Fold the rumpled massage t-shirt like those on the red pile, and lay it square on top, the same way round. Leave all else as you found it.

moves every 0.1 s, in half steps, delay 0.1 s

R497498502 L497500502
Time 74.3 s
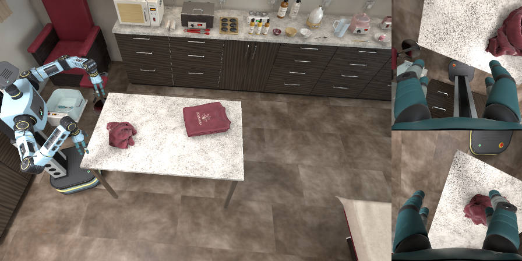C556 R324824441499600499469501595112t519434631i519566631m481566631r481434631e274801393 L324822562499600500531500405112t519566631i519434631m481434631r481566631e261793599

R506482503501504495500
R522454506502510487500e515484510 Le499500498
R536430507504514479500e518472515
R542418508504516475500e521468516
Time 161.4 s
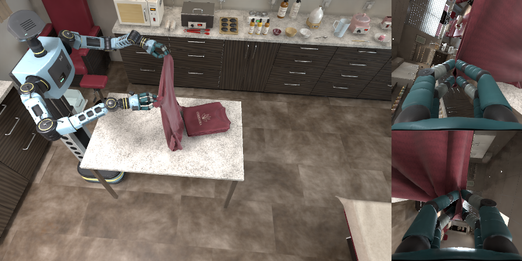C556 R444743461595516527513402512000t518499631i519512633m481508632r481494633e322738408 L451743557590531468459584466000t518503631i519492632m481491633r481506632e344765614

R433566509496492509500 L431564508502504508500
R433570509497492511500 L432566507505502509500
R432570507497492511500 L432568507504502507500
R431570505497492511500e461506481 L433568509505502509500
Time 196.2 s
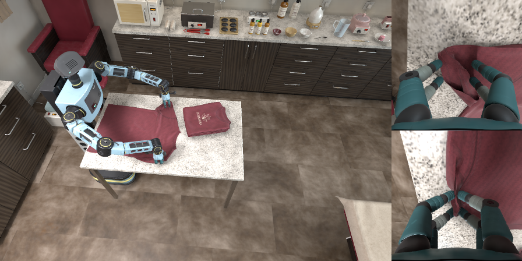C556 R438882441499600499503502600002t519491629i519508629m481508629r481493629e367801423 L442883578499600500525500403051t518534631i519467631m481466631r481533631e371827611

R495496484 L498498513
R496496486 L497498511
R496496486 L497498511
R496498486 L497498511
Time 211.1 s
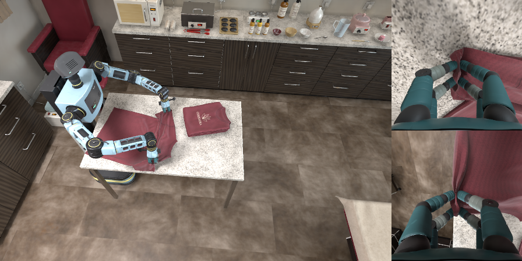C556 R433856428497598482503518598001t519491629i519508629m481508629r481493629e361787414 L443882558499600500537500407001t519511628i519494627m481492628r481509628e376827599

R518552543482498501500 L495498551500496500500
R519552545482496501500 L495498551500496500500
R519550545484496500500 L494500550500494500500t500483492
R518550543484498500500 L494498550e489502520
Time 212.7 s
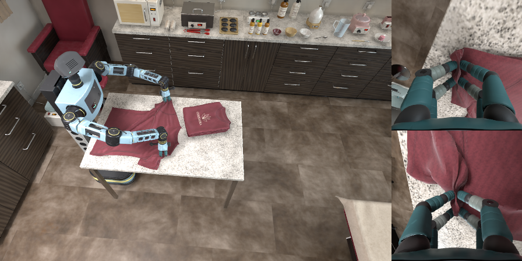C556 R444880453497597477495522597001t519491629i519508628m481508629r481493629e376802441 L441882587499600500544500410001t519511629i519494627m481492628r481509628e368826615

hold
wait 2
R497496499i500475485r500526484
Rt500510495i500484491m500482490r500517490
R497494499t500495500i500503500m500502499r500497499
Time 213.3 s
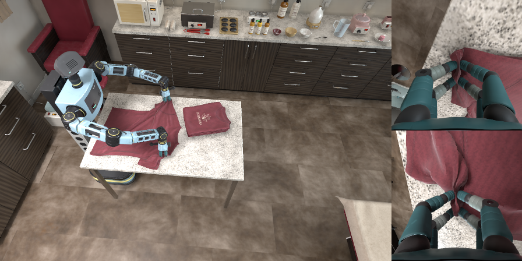C556 R444881453497598478495522597001t519491629i519508628m481508629r481493629e376802441 L441882587499600500544500410001t519511629i519494627m481492628r481509628e368826615

R497494499t500491502i500510503m500510502r500489502
R496490498t500477502i500525503m500524502r500475502
R495484496502500499500t500489502i500514502m500514502r500485502
R494472490511508498500t500485501i500518501m500518501r500482501
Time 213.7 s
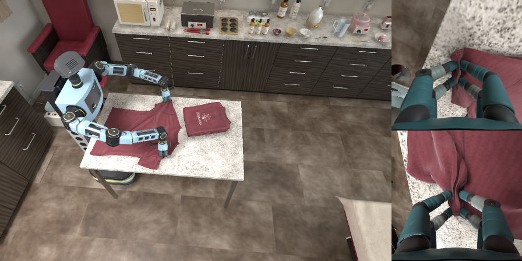C556 R444880453497598478495522597018t519481631i519516631m481516630r481484630e376801441 L441882587499600500544500410001t519511629i519494627m481492628r481509628e368826615

R493460483523516496500t500497500i500505500m500505500r500495500
R490452478532520495500t500490500i500511500m500511500r500489500
R485450474534522494500
R479452468526526497500
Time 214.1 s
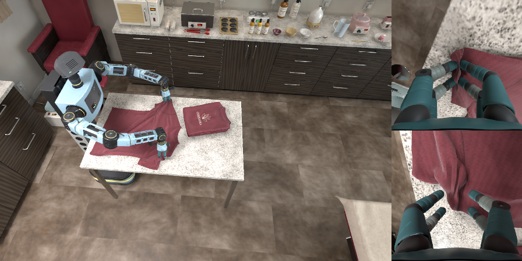C556 R443873450498600490503510599048t519467632i519532631m481532631r481468631e372798430 L441882587499600500544500410001t519511629i519494627m481492628r481509628e368826615

R474458464513530499500
R470466460504532500500
R467472459501534502500m500501500
R465476456500534500500
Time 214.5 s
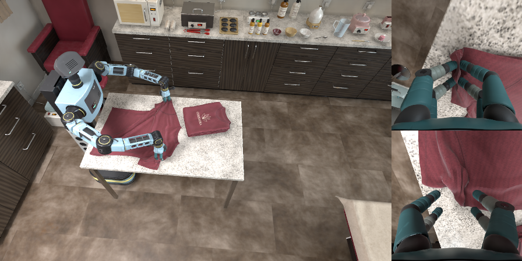C556 R440867445499600499518502598057t519463631i519536631m481536631r481463631e368795423 L441882587499600500544500410001t519511629i519494627m481492628r481509628e368826615

R464476454500532500500
R464476454500532500500
R466476457501530502500
R476482470501522502500
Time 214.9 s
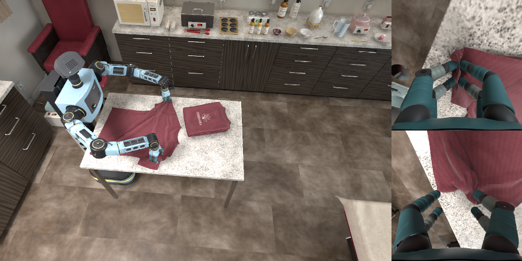C556 R434863437499600499539501592057t519463631i519536631m481537631r481463631e361792414 L441882587499600500544500410001t519511629i519494627m481492628r481509628e368826615

hold
hold
R497498499500502500500
hold
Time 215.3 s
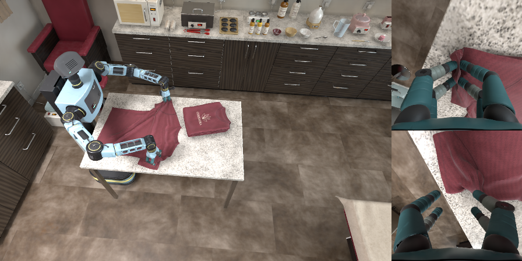C556 R432861434498600499545501589057t519463631i519536631m481537631r481463631e359792412 L441882587499600500544500410001t519511629i519494627m481492628r481509628e368826615

hold
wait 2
R498500501
R493506500500498500500t500502500i500497500m500497500r500503500
R483524498500492500500t500505499i500492499m500492499r500508499
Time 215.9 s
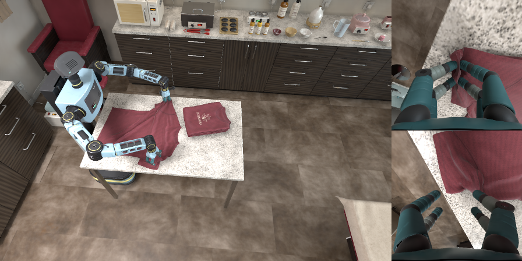C556 R432861434499600499546501589057t519463631i519536631m481537631r481463631e359792412 L441882587499600500544500410001t519511629i519494627m481492628r481509628e368826615

R470542496500488500500t500501500i500498500m500498500r500502500
R463552496500486500500t500509498i500487498m500487498r500513498
R463554496500484500500t500501500i500499500m500499500r500501500
R464554498500484500500t500507499i500490499m500490499r500509499
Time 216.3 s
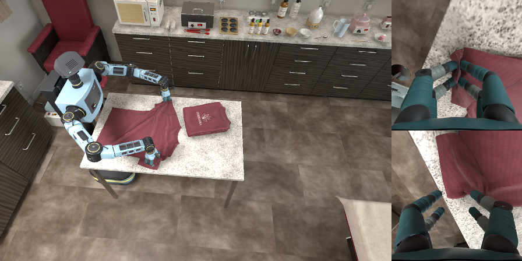C556 R428867434499600499541501591048t519467631i519531631m481531631r481468631e357794410 L441882587499600500544500410001t519511629i519494627m481492628r481509628e368826615

R468552497500486500500t500500501i500503501m500503501r500498501e492512493
R475550496
R484546496
R490544499m500502500
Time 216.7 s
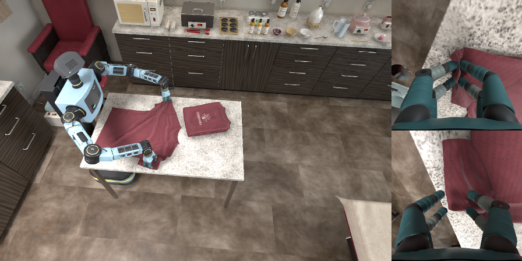C556 R423876433499600499533502594041t519471631i519528631m481528631r481472631e355796408 L441882587499600500544500410001t519511629i519494627m481492628r481509628e368826615

R496538500i500501500
hold
hold
hold
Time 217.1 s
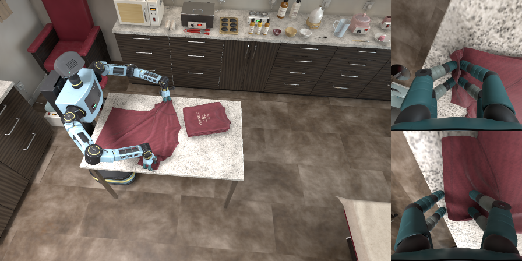C556 R422883433498600499533502594044t519470631i519530631m481530631r481471631e355799409 L441882587499600500544500410001t519511629i519494627m481492628r481509628e368826615

hold
R498500501
R498502501
hold
R497504499
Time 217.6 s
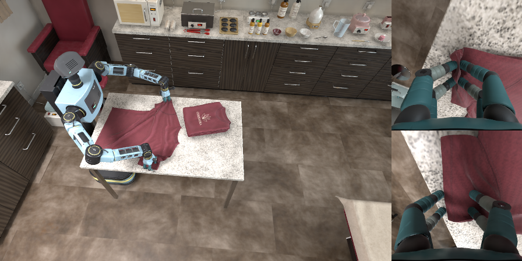C556 R422883433499600499533501594044t519470631i519530631m481530631r481471631e355799409 L441882587499600500544500410001t519511629i519494627m481492628r481509628e368826615

R497504499
R497504499
R498502501
R498502501
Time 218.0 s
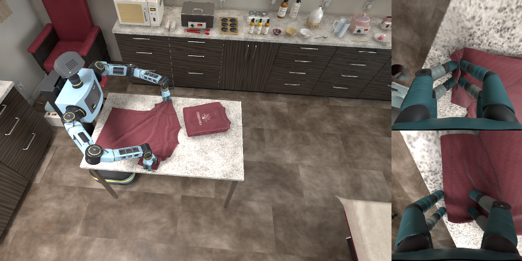C556 R422884433499600499533501594044t519470631i519530631m481530631r481471631e355799409 L441882587499600500544500410001t519511629i519494627m481492628r481509628e368826615

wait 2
Rt500501500i500499500m500499500r500501500
Rt500508499i500489498m500489498r500511498
Rt500514496i500479494m500479494r500521494
R497502499t500518495i500473492m500474492r500526492
R498502501t500512497i500482495m500483495r500517495
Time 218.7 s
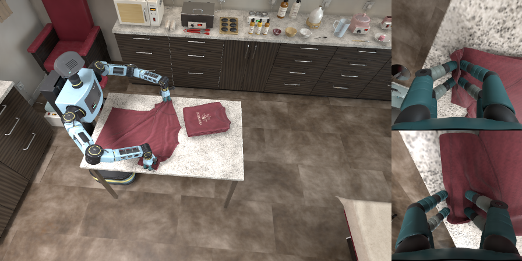C556 R422884433499600499533501594022t519480629i519518629m481518628r481483629e355799409 L441882587499600500544500410001t519511629i519494627m481492628r481509628e368826615

Rt500505500i500494500m500495500r500506500
R498502501t500500502i500502503m500501502r500499502
Rt500499502i500505503m500502502r500498502
R497504499m500502502r500497502
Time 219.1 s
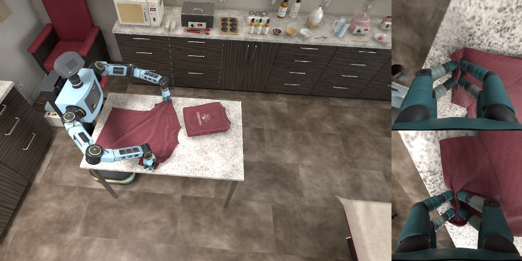C556 R422885433499600499533501594006t519487629i519509627m481511627r481490628e355800410 L441882587499600500544500410001t519511629i519494627m481492628r481509628e368826615

Rt500499501i500504502m500503502r500497502
Rt500499501i500504502m500503502r500497502
R498502501i500504502m500504502
Rt500498501i500504502r500498501
Rt500497501i500506502m500506502r500496501
Rt500494501i500509502m500509502r500493501
Rt500492501i500511502m500510502r500492501
Rt500492501i500511502m500510502r500493501
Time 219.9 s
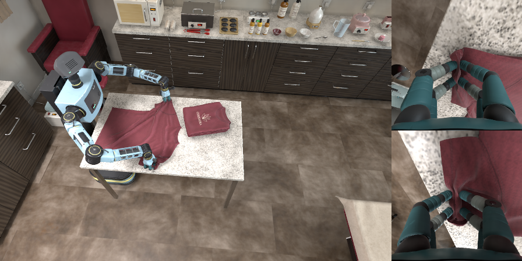C556 R422885433499600499533501594013t519484630i519513629m481514629r481484630e355800410 L441882587499600500544500410001t519511629i519494627m481492628r481509628e368826615

R497502499t500494500i500510502m500509502
Rt500496500i500509502m500509502
Ri500508502m500508502
Rt500502500i500503501m500503501r500501500
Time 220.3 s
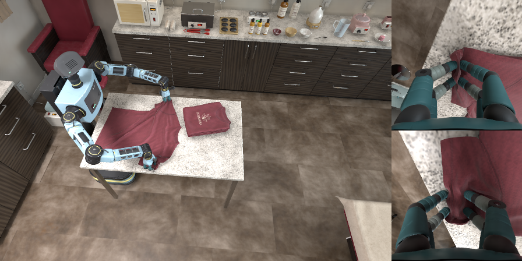C556 R422884433499600499533501594029t519476631i519521630m481521630r481478631e355799409 L441882587499600500544500410001t519511629i519494627m481492628r481509628e368826615

Rt500509498i500488497m500488497r500514496
Rt500517494i500475490m500475490r500526489
R498502501t500521491i500467484m500467484r500533483
Rt500517493i500474487m500474487
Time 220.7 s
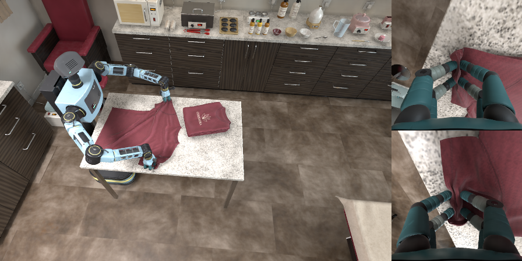C556 R422885433499600499533501594002t519488627i519507626m481510627r481492627e355800410 L441882587499600500544500410001t519511629i519494627m481492628r481509628e368826615

R497498499i500482491m500478489r500521489
R497500499t500511496i500484492m500480490r500519490
R497502499t500511496i500485493m500481491r500519491
R498504501t500510497i500486494m500482492r500517492 L498500501
R498504501t500509497i500488494m500484493r500516493
Rt500508498i500489496m500486494r500514494
Rt500506498i500492496m500488495r500512495
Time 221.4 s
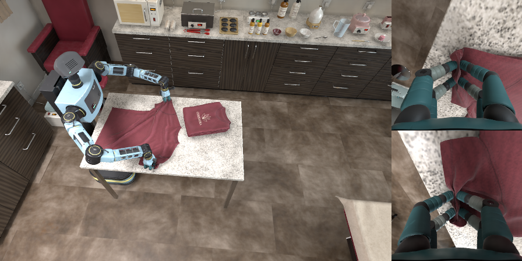C556 R422885433499600499533501594002t519489629i519506627m481509628r481492628e355800410 L441882587499600500544500410001t519511629i519494627m481492628r481509628e368826615

Rt500508497i500489495m500485494r500515493
Rt500514493i500480488m500477487r500523487
R497502499t500515493i500478487m500475486r500525486
Rt500516492i500477487m500474485r500526485
hold
hold
R498504501i500477486
hold
hold
R497502499r500526484
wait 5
R498498497500502500500
R499494494500506500500
R500490493501508502500
R500488493501510502500t500517492
